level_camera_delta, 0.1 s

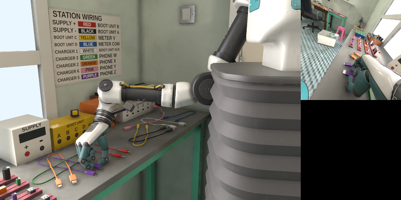R -161 364 669, 13 95 -27, -64 -13 -75, 5, tips 18 32 105, 18 60 108, 6 44 70, -9 40 62, -21 39 56. Base. Camera 361, 0 23 97, 100 0 0

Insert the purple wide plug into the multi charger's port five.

R500490499500500500495t500506498i501492497m500500498r499500497l500501498 B500500500
